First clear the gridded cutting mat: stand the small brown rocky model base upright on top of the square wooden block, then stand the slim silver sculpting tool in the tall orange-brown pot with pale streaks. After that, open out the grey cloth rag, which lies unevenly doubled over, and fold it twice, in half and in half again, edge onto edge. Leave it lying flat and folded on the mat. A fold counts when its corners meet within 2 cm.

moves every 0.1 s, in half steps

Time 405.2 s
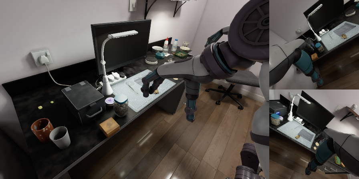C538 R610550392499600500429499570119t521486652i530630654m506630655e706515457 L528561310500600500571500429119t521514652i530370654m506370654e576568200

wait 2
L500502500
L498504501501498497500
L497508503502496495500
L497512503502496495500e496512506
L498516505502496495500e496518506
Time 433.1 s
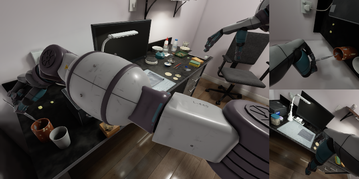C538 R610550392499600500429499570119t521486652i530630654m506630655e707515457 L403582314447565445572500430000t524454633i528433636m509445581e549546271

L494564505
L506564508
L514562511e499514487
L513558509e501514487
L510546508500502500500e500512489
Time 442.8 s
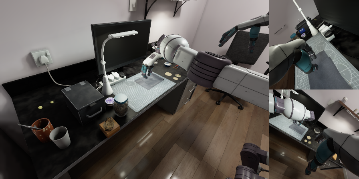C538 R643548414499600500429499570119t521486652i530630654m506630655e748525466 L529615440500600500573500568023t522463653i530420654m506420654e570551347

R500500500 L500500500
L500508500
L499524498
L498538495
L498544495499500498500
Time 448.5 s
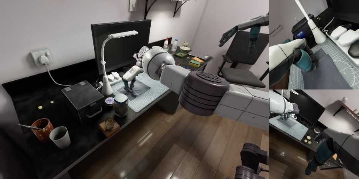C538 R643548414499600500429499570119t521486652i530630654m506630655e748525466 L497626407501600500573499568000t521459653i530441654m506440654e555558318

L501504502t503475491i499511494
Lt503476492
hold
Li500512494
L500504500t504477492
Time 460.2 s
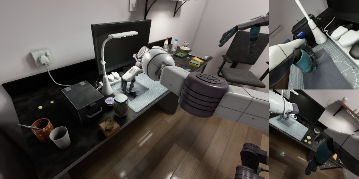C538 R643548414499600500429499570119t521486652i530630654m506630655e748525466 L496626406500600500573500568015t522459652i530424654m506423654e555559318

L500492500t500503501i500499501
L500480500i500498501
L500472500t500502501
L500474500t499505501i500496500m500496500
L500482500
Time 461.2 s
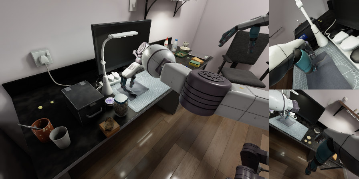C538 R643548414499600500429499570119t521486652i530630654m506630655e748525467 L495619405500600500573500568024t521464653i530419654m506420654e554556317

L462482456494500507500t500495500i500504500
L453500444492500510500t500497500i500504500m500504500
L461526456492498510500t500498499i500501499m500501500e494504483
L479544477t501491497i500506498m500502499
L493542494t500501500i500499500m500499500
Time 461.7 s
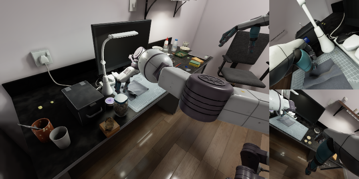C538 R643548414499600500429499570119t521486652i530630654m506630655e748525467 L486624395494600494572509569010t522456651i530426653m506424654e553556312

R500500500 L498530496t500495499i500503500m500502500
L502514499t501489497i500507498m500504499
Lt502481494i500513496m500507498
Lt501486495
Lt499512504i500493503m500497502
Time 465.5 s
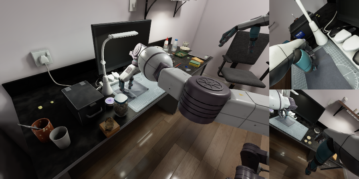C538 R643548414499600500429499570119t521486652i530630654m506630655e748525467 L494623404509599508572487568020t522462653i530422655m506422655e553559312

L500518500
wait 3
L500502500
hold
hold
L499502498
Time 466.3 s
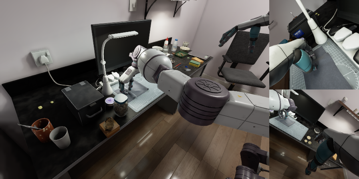C538 R643548414499600500429499570119t521486652i530630654m506630655e748525467 L494626404509599509572487568020t522462653i530422655m506422655e553561312

L498502496
L496502495
L494502496
L493504494m500499500
L495504494
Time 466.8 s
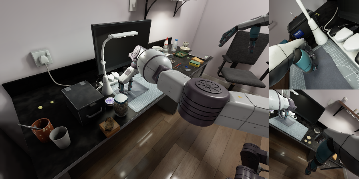C538 R643548414499600500429499570119t521486652i530630654m506630655e748525467 L493626403510599509572487568019t522462653i530423654m506423654e552561311

L496504495497500503500
L500504500493500508500i500497500
L503504503490500511500m500498501
L504506505488500512500i500497501
L502504504490500511500
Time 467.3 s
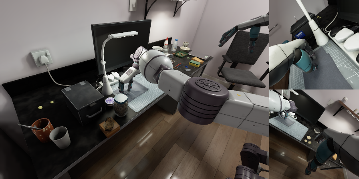C538 R643548414499600500429499570119t521486652i530630654m506630655e748525467 L493626402503600502573496568020t522462653i530421654m506422654e553561313

L501504502m500498501
hold
L499504498
Lt500501500i501500500
Lt500497500i500505500m500503500
L500506500t500496500i500506500m500505500
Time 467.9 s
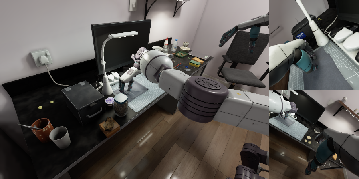C538 R643548414499600500429499570119t521486652i530630654m506630655e748525467 L493626403500600500573500568018t521461653i530423655m506423655e553561314

Li500507499m500505500
Lt500495500i500507500m500505500
L499506498t500495500i500506500m500505500
Lt500495500i500505500m500505500
Lt500494500i500507500m500505500
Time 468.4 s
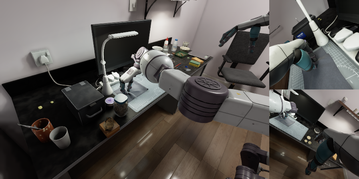C538 R643548414499600500429499570119t521486652i530630654m506630655e748525467 L493626403500600501573500568005t521457654i530433655m506431655e553561314

Lt500493500i500506500m500505500
Lt500492500i500506499m500505500
Lt500496499i500504499m500506500
L499506498t500494498i500504499m500501499
Lt501485495i499509497m500503498
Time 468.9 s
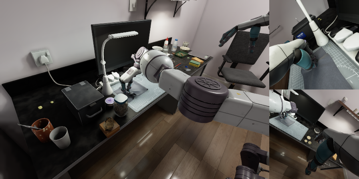C538 R643548414499600500429499570119t521486652i530630654m506630655e748525467 L493626403500600501573500568000t521454654i530438655m506437654e553561314

Lt502476492i499514494m500505497
Lt503470489i498517493m501507497
hold
hold
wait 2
L505488506
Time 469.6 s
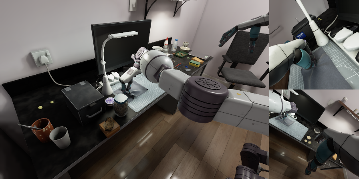C538 R643548414499600500429499570119t521486652i530630654m506630655e748525467 L493626402500600500573500568000t517451653i526440654m506437654e553561314

L512474512
L519462518
L518460516
L511470510
hold
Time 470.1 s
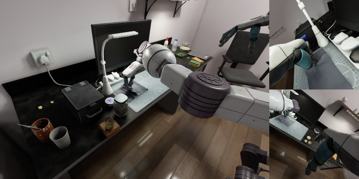C538 R643548414499600500429499570119t521486652i530630654m506630655e748525467 L496618406500600500573500568000t517451653i526440654m506437654e554557316

hold
hold
hold
hold
hold
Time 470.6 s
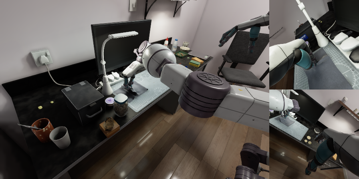C538 R643548414499600500429499570119t521486652i530630654m506630655e748525467 L496618406500600500573500568000t517451653i526440654m506437654e554557316

L513490514
L527480532
L546468549e515480539
R501500502 L558466560e520478550
L566476569500498500500e526486558
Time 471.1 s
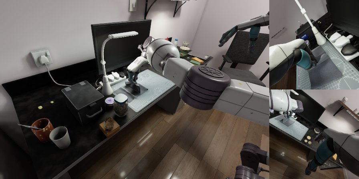C538 R643548414500600500429499570119t521486652i530630654m506630655e748525467 L505612415500600500573500568000t517451653i526440654m506437654e557554323

L570496572499496498500
L570514574e535500572
L570522574497496499500e542492573
L570526572e544498572
L571528569e543510566
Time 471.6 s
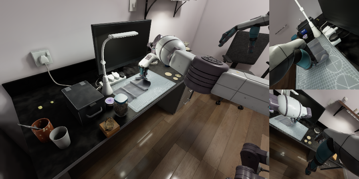C538 R643548414500600500429499570119t521486652i530630654m506630655e748525467 L523615433500600499571500571000t517451653i526440654m506437654e567553342

L567532566
L562530564
L553526553
L543520542503500501500
L532514532
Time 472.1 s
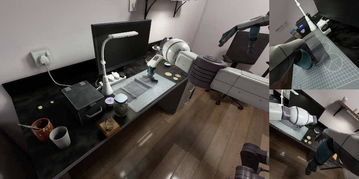C538 R643548415500600500429499570119t521486652i530630654m506630655e748525467 L538622448500600500571500571000t517451653i526440654m506437654e577559356

L525510526
L516508515
hold
hold
hold
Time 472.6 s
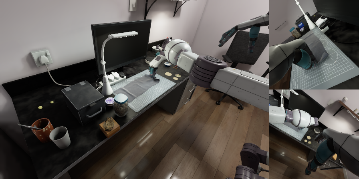C538 R643548414499600500429499570119t521486652i530630654m506630655e748525467 L542624452500600500571500571000t517451653i526440654m506437654e580560359

hold
hold
L501506502t506474490
L502510504t506483494i503508497m500501498
L504510505t504501498i503492500m499490499
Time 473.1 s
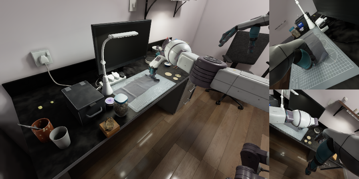C538 R643548414499600500429499570119t521486652i530630654m506630655e748525467 L542625452500600500571500571000t518451653i527440654m506436654e580561359

L509504509t503513500i501483502m500486500e509496511
L516500517t503517501i501481501m500484501
L524498524t501513501i501486500m500490501
L529500526
L531496530t500501500
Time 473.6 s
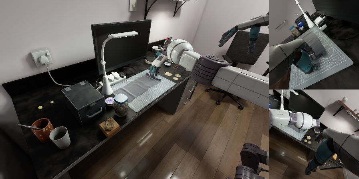C538 R643548414500600500429499570119t521486652i530630654m506630655e748525467 L548625457500600500571500571026t521466653i530419654m506419654e585561364

L529478531
L526456528
L504438505
L481436478e477458478
L457454454
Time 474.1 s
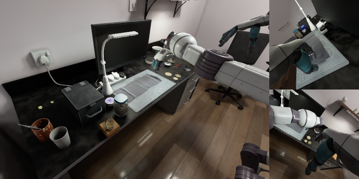C538 R643548414499600500429499570119t521486652i530630654m506630655e748525467 L549612459500600500571500571027t521466654i530419654m506419654e588555366

R499500498 L449476446
L455492454499500498500
L469494470
L487498486
hold
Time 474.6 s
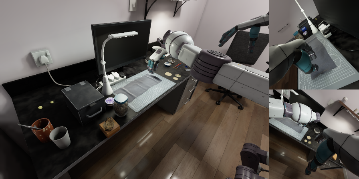C538 R643548414499600500429499570119t521486652i530630654m506630655e748525467 L540610450500600500571500571027t521466654i530419654m506418654e578553357

L502500499
hold
L497500499
L488500488
L474500472
L454502453e463492453
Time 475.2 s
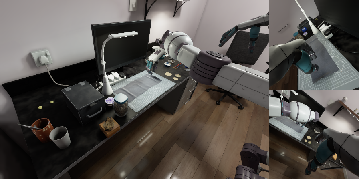C538 R643548414499600500429499570119t521486652i530630654m506630655e748525467 L537610446500600500571500571027t521466654i530419654m506419654e576553354

L440502439e458476442
L430502426e454470433
L423502416e451482426
L417504413e452494418
L417506413e456498423
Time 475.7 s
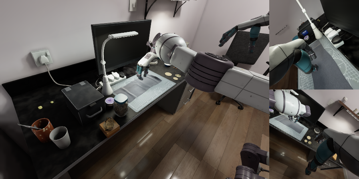C538 R643548414499600500429499570119t521486652i530630654m506630655e748526467 L517612426500600500571500571027t521466654i530419654m506419654e564548336

L417508413e461498423
L417510414500498500500e467500432
L417512414500496500500e472504434
L421514417e476504436
L429516425499498503500
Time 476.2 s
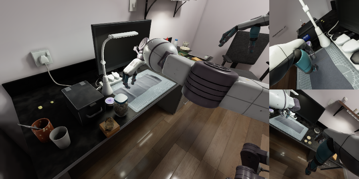C538 R643548414499600500429499570119t521486652i530630654m506630655e748525467 L496615404501600500570499572027t521466654i530419654m506418654e555549318

L441512437499498503500
L458508455
L471506469500498500500
L486504484
L496502495
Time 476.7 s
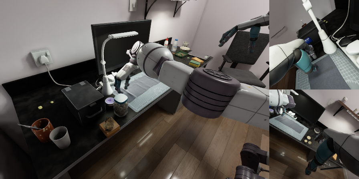C538 R643548414499600500429499570119t521486652i530630654m506630655e748526467 L487617395500600500569500573027t521466654i530419654m506418654e553551311

hold
hold
L499516498
L498532496
L498542496e499514498
L497540499501500502500e500508500
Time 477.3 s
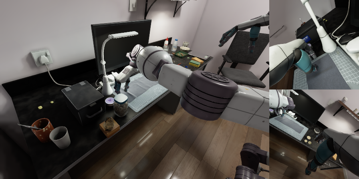C538 R643548414499600500429499570119t521486652i530630654m506630655e748526467 L487622394500600500569500573027t521466654i530419654m506418654e552553310

L499530498e499510498
L500518500
L500510500
hold
hold
Lt500495500i500502500m500503500
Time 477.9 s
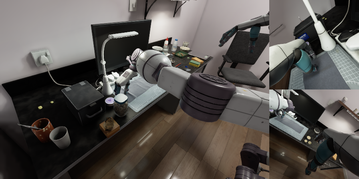C538 R643548414499600500429499570119t521486652i530630654m506630655e748526467 L487626394499600500568500573026t521466653i530419654m506418654e552555310

Lt500494500i500504500m500505500
L500506500t500494500
Lt500493499i500504500m500505500
Lt500493499i500504500m500505500
Li500504500m500505500
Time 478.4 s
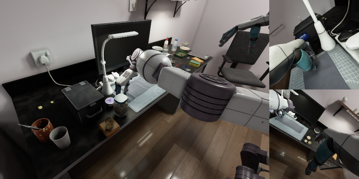C538 R643548414499600500429499570119t521486652i530630654m506630655e748526467 L487626394499600500569500573014t521460653i530424654m506426655e552555311

Lt501495500i500504500m500505500
Lt501495500i500504500m500505500
Lt501494500i500505500m500505500
Lt500493499i500505500m500505500
Lt500492499i500505500m500505500
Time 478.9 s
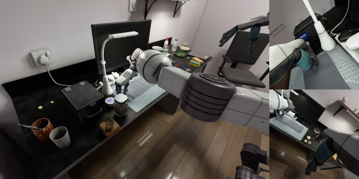C538 R643548414499600500429499570119t521486652i530630654m506630655e748526467 L487626394499600500569500573003t521456654i530431655m506433655e552555311

Lt500492499i500506500m500505500
Lt501494499i500507499m500505500
L498506496t501497499i500509499
Lt501488496i499507497m500503498
Lt502478493i499512495m501506497
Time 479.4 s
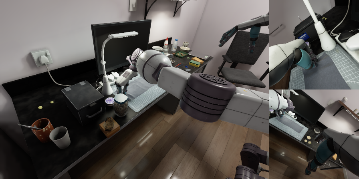C538 R643548414499600500429499570119t521486652i530630654m506630655e748526467 L487626394499600500569500573000t521454654i530437655m506439655e552555310

Lt503470489i499516492m501507495
Li499515493
Lm500508496
hold
hold
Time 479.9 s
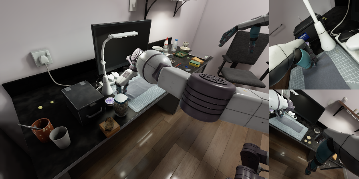C538 R643548414499600500429499570119t521486652i530630654m506630655e748526467 L487626394499600500569500573000t520451654i530435655m505438655e552555310

L500504500
hold
hold
hold
L505488506
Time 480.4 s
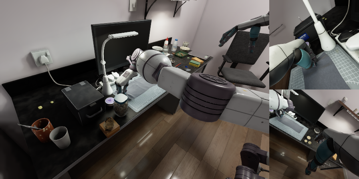C538 R643548414499600500429499570119t521486652i530630654m506630655e748526467 L487626394499600500568501573000t520450654i530435655m505438655e552555311

L512474512
L516460517
L516458517
L510472513
L504490505
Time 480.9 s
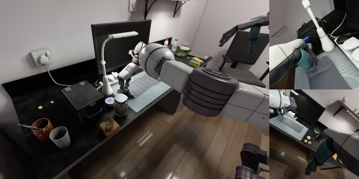C538 R643548414499600500429499570119t521486652i530630654m506630655e748525467 L490618398499600500569501573000t520450654i530435655m505438655e553551312

hold
hold
hold
hold
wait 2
L501500502
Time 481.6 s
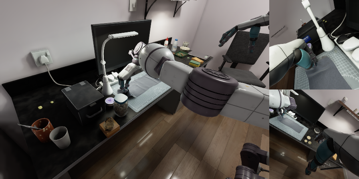C538 R643548414499600500429499570119t521486652i530630654m506630655e748526467 L490618398499600500569500573000t520450654i530435655m505438655e553551312

L512492512
L525482526e507484521
L541472543
L552466556
L562474564
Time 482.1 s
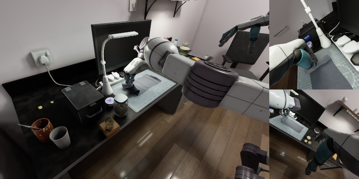C538 R643548414500600500429499570119t521486652i530630654m506630655e748526467 L500612407499600500568501573000t520450654i530435655m505438655e555549318

L564486568499502498500e522496554
L566504569e525502559
L564514570e528502558
L566522569502502499500
L564522568
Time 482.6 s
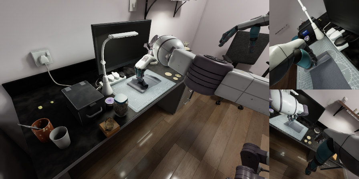C538 R643548414500600500429499570119t521486652i530630654m506630655e748525467 L517614425500600501570500572000t520450654i530435655m505438655e562549333

L564526568
L564528568
L559526563e537514558
L554524557e537510558
L545520546
